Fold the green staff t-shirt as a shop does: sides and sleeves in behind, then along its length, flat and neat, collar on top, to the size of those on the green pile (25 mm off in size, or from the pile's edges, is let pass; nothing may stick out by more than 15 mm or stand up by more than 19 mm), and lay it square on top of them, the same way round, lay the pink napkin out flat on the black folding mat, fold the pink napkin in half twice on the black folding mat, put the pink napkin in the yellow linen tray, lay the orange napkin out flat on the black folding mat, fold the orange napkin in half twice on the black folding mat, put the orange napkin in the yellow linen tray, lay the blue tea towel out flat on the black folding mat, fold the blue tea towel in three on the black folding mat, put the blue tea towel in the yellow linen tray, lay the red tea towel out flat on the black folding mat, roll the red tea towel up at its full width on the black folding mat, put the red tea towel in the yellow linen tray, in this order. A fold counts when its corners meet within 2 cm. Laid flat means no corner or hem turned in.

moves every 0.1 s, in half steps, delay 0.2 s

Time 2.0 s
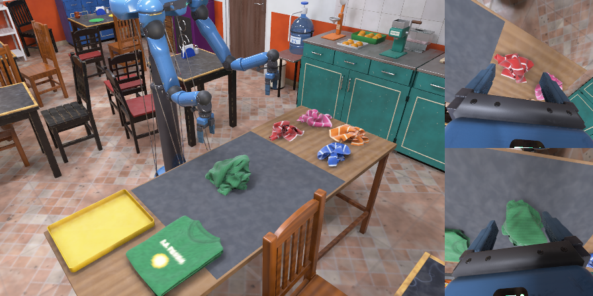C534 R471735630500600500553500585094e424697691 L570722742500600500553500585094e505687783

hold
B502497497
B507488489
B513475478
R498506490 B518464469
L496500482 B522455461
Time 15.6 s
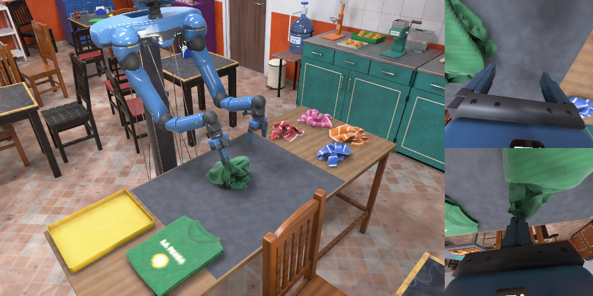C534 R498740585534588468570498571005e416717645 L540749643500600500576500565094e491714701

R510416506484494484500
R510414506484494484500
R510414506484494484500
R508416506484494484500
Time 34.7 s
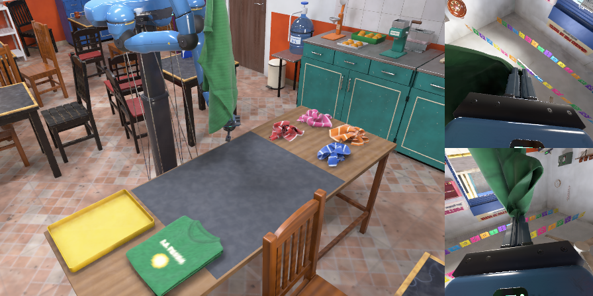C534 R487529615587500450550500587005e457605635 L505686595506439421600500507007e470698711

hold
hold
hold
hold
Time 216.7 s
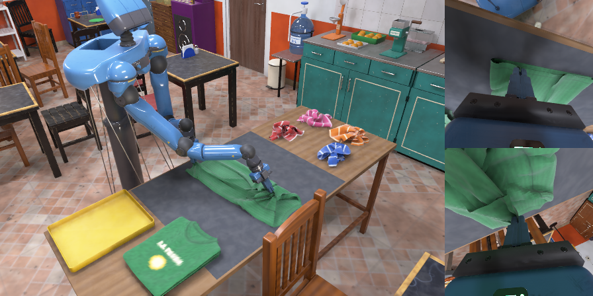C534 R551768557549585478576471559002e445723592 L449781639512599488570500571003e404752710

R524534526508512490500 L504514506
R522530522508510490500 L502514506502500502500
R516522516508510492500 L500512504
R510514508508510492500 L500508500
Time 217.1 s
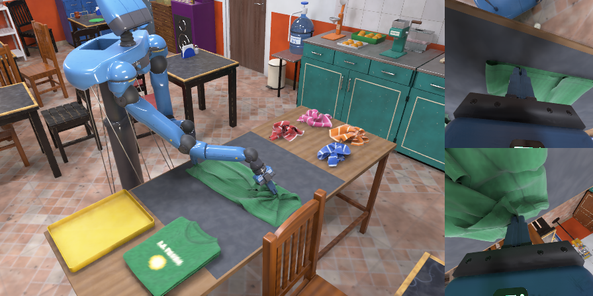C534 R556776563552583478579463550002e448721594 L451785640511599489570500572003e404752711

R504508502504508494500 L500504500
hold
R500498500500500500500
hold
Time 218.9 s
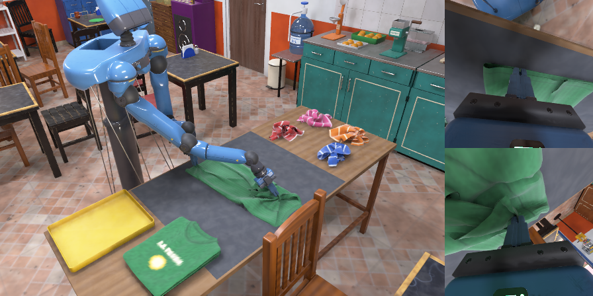C534 R558781564555581478580458544002e450719595 L451787641510599490570500571003e404752711

hold
hold
hold
hold
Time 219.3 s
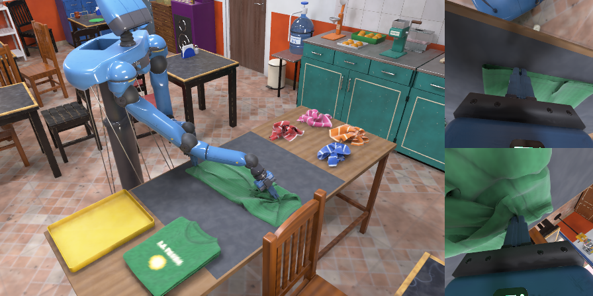C534 R558783562555581478580458544002e450719594 L451788641510599490570500571003e403752712

R500498500500500500515 L500500500500500500514
R500498500500500500507 L500500500500500500506
hold
hold
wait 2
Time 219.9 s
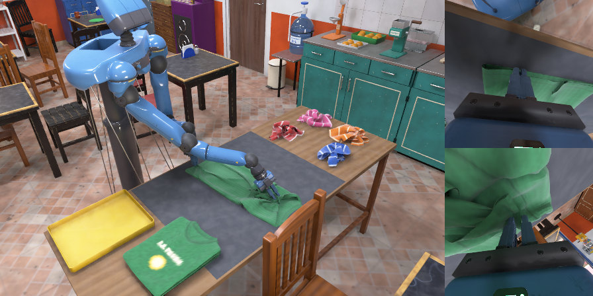C534 R558783562555581478580458544017e450719594 L451788641510599490570500571003e403752712

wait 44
R500500500500500500508 L498500500500500500508
hold
hold
hold
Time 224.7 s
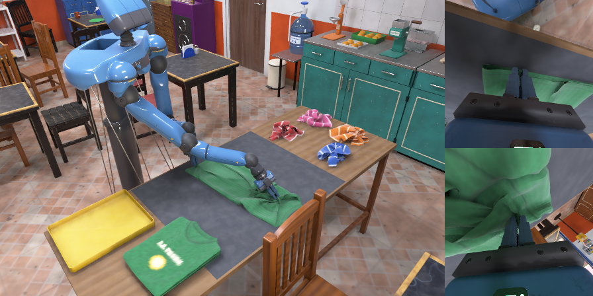C534 R558783562554581478580458544009e450719594 L450788641510599490570500572008e403752712

hold
hold
R498500500500500500509 L500500500500500500508
hold
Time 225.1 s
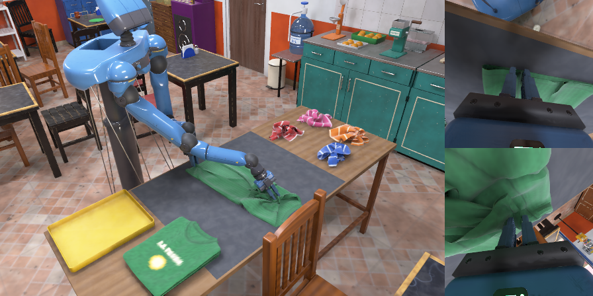C534 R558783562555581478580458544017e450718594 L450788641510599490570500571016e403752712

hold
L500498500
R502492502 L502490502
R504478504 L504476504498500498500
R506464504 L506462506
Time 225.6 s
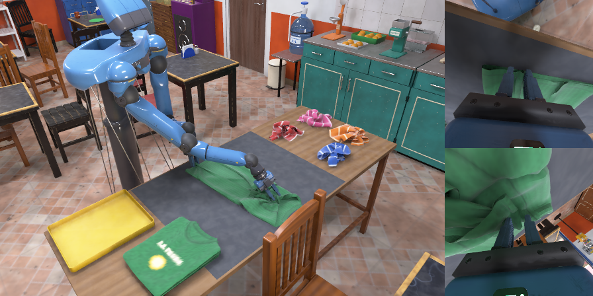C534 R558783562555581478580458544026e450719594 L450788641510599490570500571024e403752712

R506456506 L510454508498500498500
R500452506498496504500 L516456510496498496500
R488456506492490508500 L524462510496496494500
R472458508486486512505 L534464511496492492505
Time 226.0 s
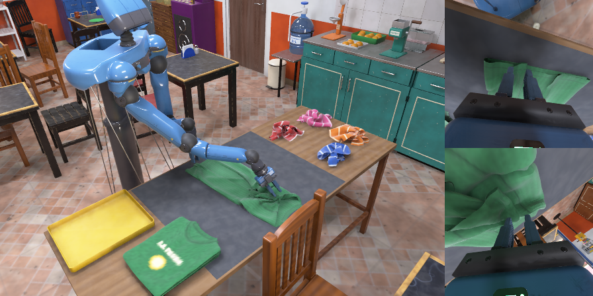C534 R559776563555581478580458544026e450719594 L452780642511599488570500571024e404752711

R458458511486484514500 L544466511494492492500
R446458513486484514500 L554466513494492492500
R436458517486484514500 L562468513494492494500
R430460519486486514504 L564468511494492494506
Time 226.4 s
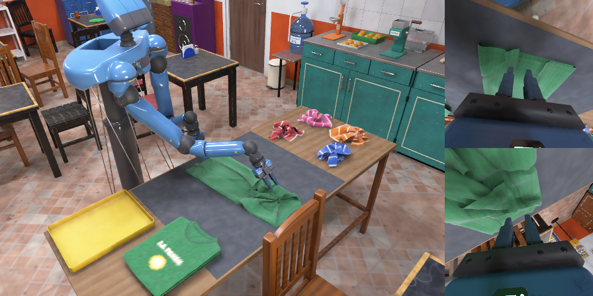C534 R553766565550583477578468554026e446723596 L459772644517597485567500575028e406752709

R430462517486486514500 L564470511496492492500
R434466513486484514505 L560472509496492492505
R440472511486484514500 L554476509494494492500
R452480511486484514500 L544482507494492492500
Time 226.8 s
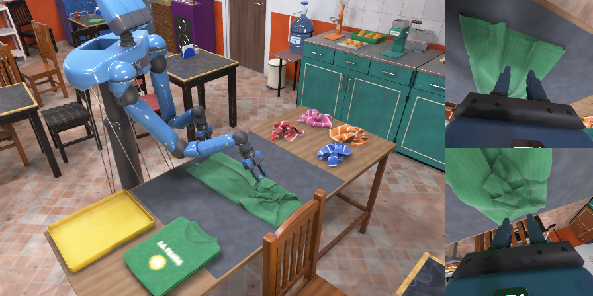C534 R539757569545585473573482566035e438732600 L473765647523596482562500579035e411751706

R468486507486484514500 L530490504494492492500
R482492504490488512500 L516494502496494494500
L506498502
hold
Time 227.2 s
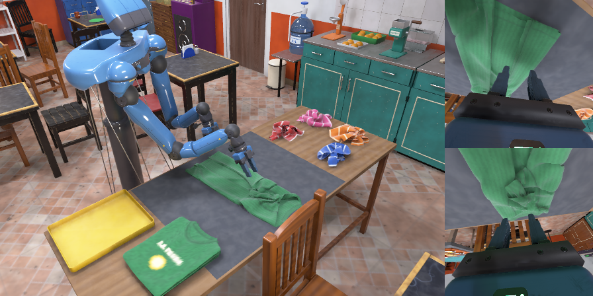C534 R528752571540586469565497576040e433735602 L483761648529593479557500582040e415750704

hold
hold
B501501497
B504506488
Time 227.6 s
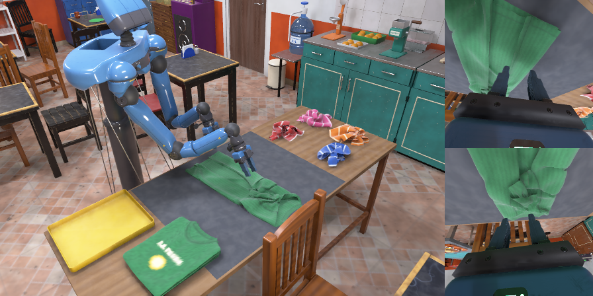C534 R527752571538587469563500577040e434735602 L484761648530593479556500583040e415750704

R500500500 B508514477
R502500502498500500500 B513522465
B517527454
B521532444
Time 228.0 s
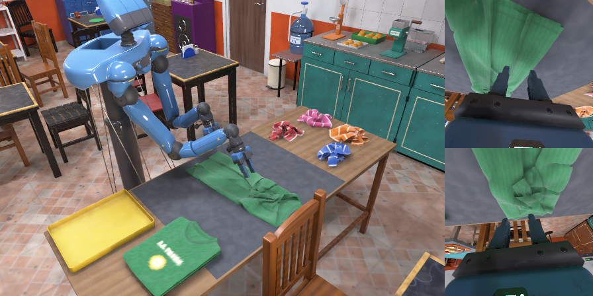C534 R525752568537587467566500575040e433735602 L485761646530593478559500580040e418750705

R502502500 B524537437
B527541430
B528542426
B529543425
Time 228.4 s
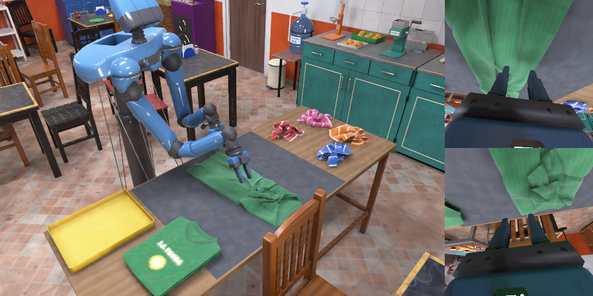C534 R519751556531587461578501563040e433735605 L492761640526593473572500570040e436750709

B529543425
B528541427
B526538432
B523535439
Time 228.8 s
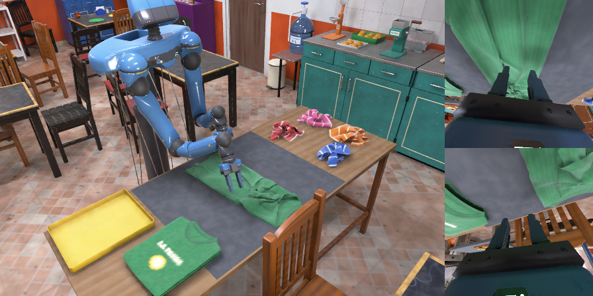C534 R506752541521587455590501543040e434735608 L499761629519593468586500551040e460750709

B520531447
B516525457
B511519468
B507512480
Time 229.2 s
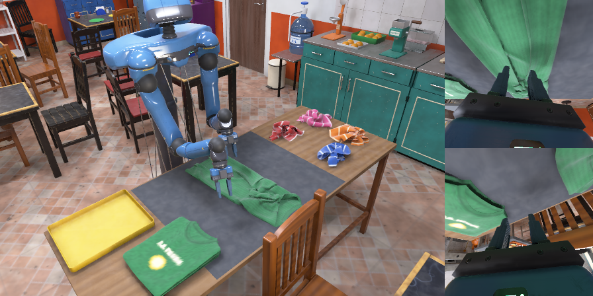C534 R493752531512587452597501525040e435735610 L503761618512593465594500534040e480750704

B503505492
hold
hold
R498504500 L498504500
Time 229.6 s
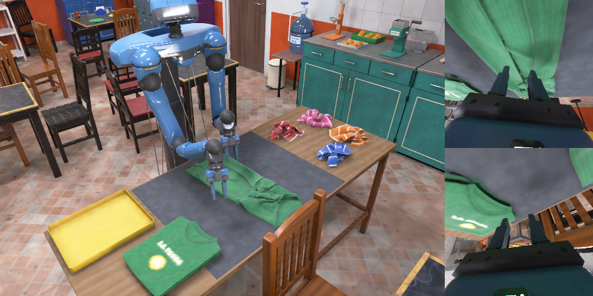C534 R489752528509587451598501519040e436735611 L505761614510593465596500528040e487750701

R502518500e500518500 L502518500e500518500
R502534502e500536500 L502534502e500536498
R500544500e500544500 L500544500e500544500
R500542498e500542500 L500544498e500542502
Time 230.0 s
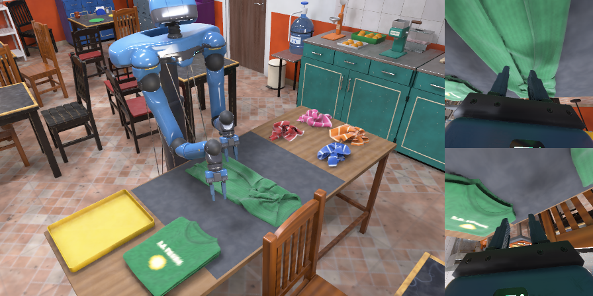C534 R488754528509586451598500519040e435737611 L504763614510593464596500528040e486751702

R498538500e500540500 L500538500e500540498
R498524502e502530498 L498524502e500530496
hold
hold
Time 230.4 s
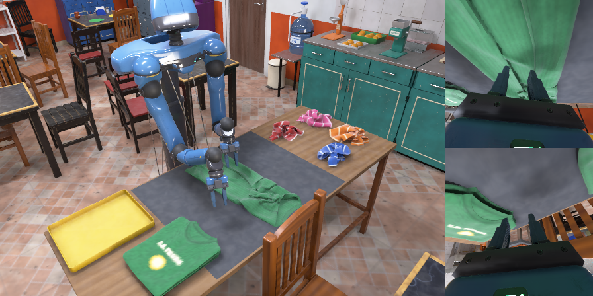C534 R488763528509587451598501519040e436746611 L504773614510593465596500528040e486761702

hold
L500500500
R500500500
R502500502502498500500 L504500500
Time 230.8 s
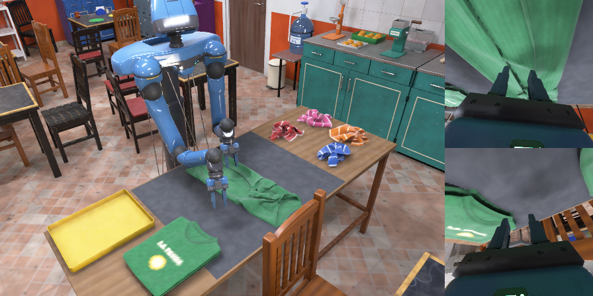C534 R488764528509587451598501519040e436748611 L504774615510593465596500528040e486762702

R508500506504492502500 L512498502502498500500
R516498512506488504500 L522496502
R528498520508488504500 L536494501502498500500
R538500527508488502496 L552494501502498502496
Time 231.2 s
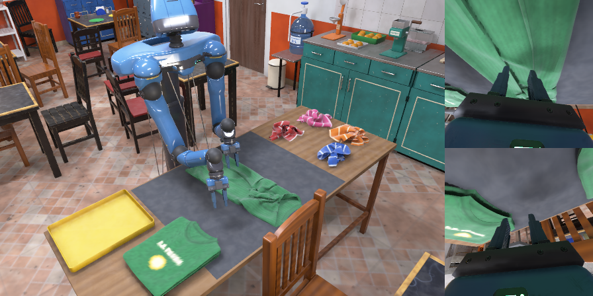C534 R489764529510588453597501523040e436747611 L506773615510593465596500529040e487762701

R545500533508486502500 L564494503502498502500
R551496539508486504500 L574492505504498500500
R557494543508486504506 L582490503504498500506
R559496545508488504500 L590488501
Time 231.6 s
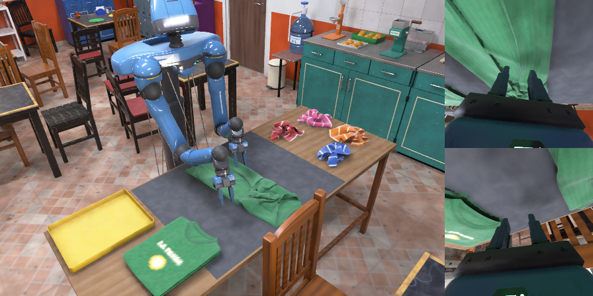C534 R498764535512591459595502533040e440745610 L518772615510594467595501530040e490761698

R563496549506488502500 L596488500502498500500
R569498551506486502500 L600488500
R571496551508486504500 L602488502502498500500
R569494551508488504500 L600490504502498500500
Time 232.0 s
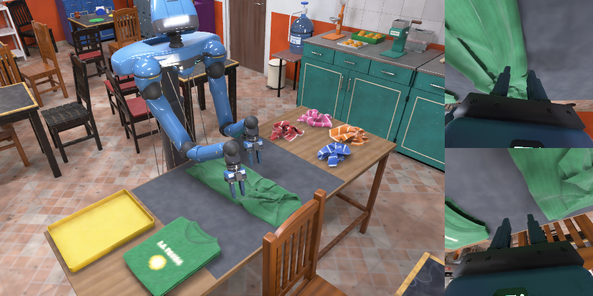C534 R512763545513593465591502542036e447742612 L539770615509595469595501531036e499758692

R565496549508488502500 L596490506502498500500
R559496547508486502500 L588488507502498500500
R555496543508486502500 L580488505504498498500
R549496539508486502500 L572490501504498498500
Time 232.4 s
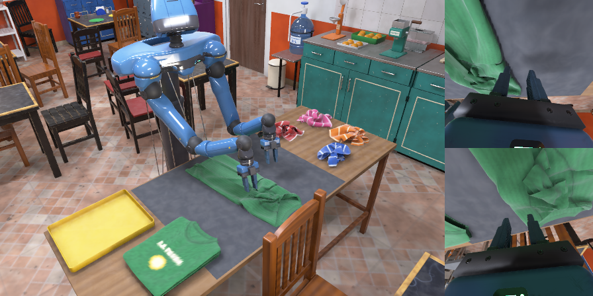C534 R527763556514595472586502551036e456736613 L561768615509595471595501532036e510753686

R541496533508486504500 L562492499502498500500
R532496527508488504500 L548494501502498500500
R522496520508488502500 L532496503502498500500
R512498514506488502500 L516498500
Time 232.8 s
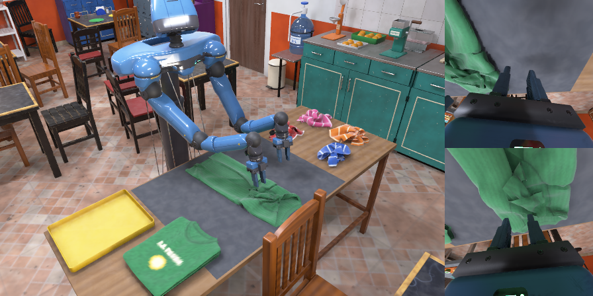C534 R538762564513597480580501560036e463729614 L576766616509596473594500533036e520747682

R504498506 L506498500500498500500
hold
hold
hold
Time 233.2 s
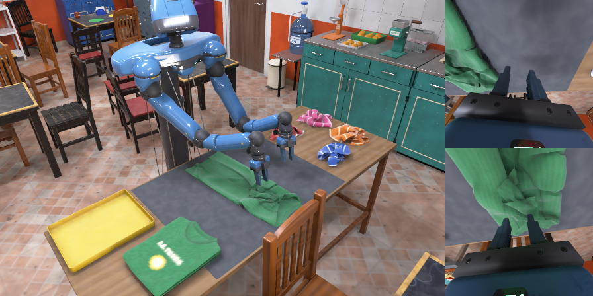C534 R540762566513598484576500565036e466726614 L579765616509596474594500534036e523745681

hold
hold
L500498498
hold
L500500500
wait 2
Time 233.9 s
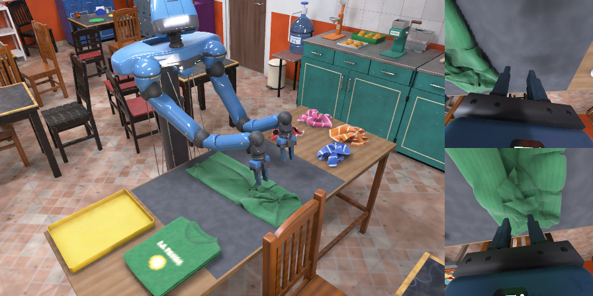C534 R540762566513598484576500564036e466726614 L579765615509596474594500535036e523745681

R500502500500486498500
R498506498500472498500
R494512496500468500500
R492516494500468498500
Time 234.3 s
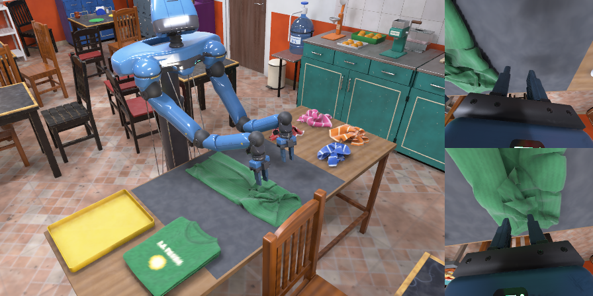C534 R540762566514598484574500568036e465727614 L579766616509596474594500535036e523745681

R490520492500468498500
R488522492498468498500
R488524494498468498500
R486526492500468500500
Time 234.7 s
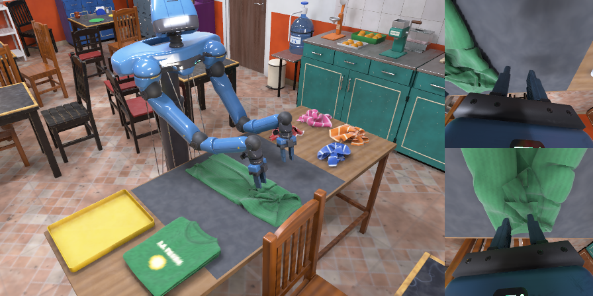C534 R539765565519598488555499584036e462729612 L579766616509596474594500535036e523745681

R488528492500468500500
R490530494500470498500
R492528496500470498500
R494526498498470498500
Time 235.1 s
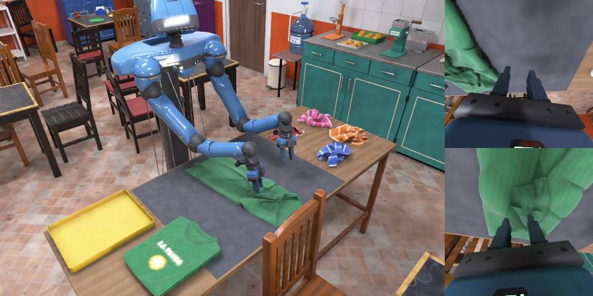C534 R536771563522597493532500595036e459732611 L579766616509596474594500535036e523745681

R498528500498482498500
R498530500500494500500
R500530500
R500530500
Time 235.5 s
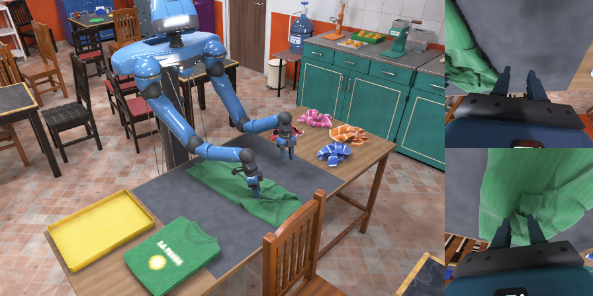C534 R535778562524597497513500599036e457733611 L579766616509596474594500535036e523745681

R500524500
R500516500
hold
hold
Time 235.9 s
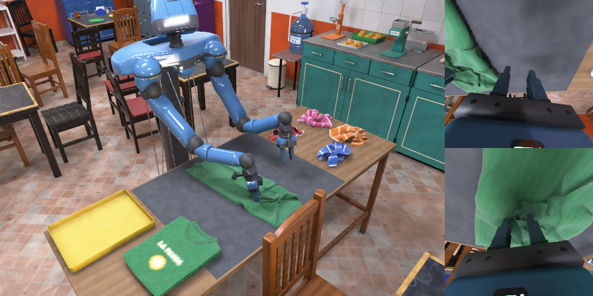C534 R535784562524597497513500599036e456734611 L579766616509596474594500535036e523745681

R500498500500500500490
R500500500500500500490
R500500500500500500490
hold
hold
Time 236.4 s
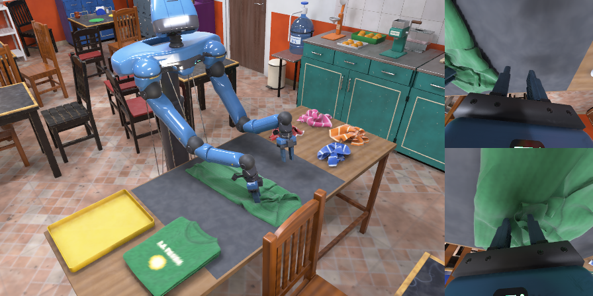C534 R535785562524597497513500599036e456734611 L579766616509596474594500535036e523745681

hold
R500498500500500500494
hold
hold
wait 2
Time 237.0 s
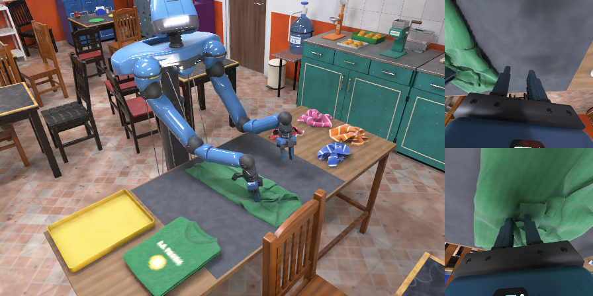C534 R535785562524597497513500599026e456734611 L579766616509596474594500535036e523745681

hold
R500500500500500500492
hold
hold
hold
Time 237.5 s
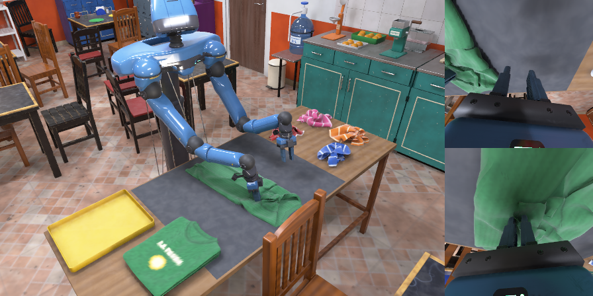C534 R535785562524597497513500599012e456734611 L579766616509596474594500535036e523745681

R498498502500500500496
hold
R500500500
hold
hold
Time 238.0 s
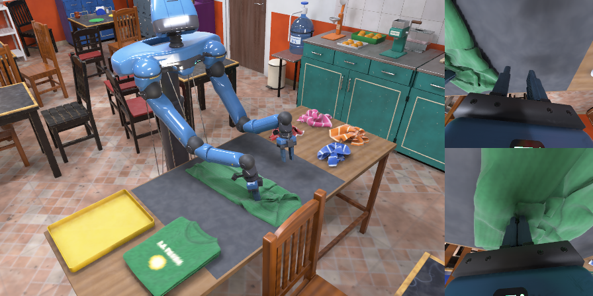C534 R535785562524597497513500599006e456734611 L579766616509596474594500535036e523745681

R500500500500500500495
hold
hold
hold
